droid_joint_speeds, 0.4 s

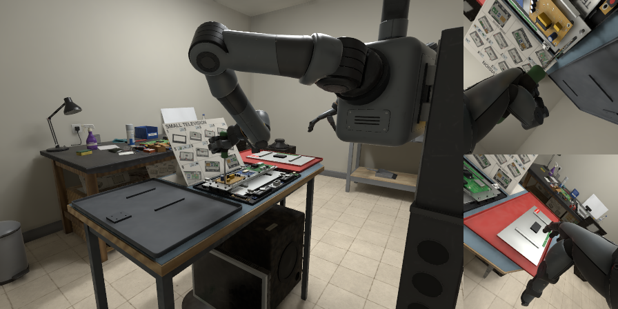R joints 78 120 -101 114 110 -29 -13, 469 -515 183, 0 0 -100, 98 21 0, 96, tips 17 -26 116, 31 121 114, 6 122 115, -20 122 111. L joints 90 65 -122 128 10 -86 33, 555 242 188, 49 85 -22, -75 53 40, 0, tips 23 -36 94, 25 -44 67, 6 -37 65, -13 -38 60. Torso joints 726. Base. Camera -163 804 370, 70 -68 -22, -70 -72 -1

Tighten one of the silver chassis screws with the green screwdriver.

[0.00, 0.00, 0.00, 0.00, 0.01, 0.00, -0.01, 0.00, 0.000, 0.000, 0.000, 0.000, 0.000, 0.000, 0.000, 0.000, 0.000, 0.000, 0.000, 0.000, -0.03, -0.01, 0.00, -0.01, 0.00, 0.02, 0.00, 1.00, 0.000, 0.000, 0.000, 0.000, 0.000, 0.000, 0.000, -0.012, 0.004, 0.000, 0.004, 0.000, 0.000, 0.000, 0.000, 0.000]
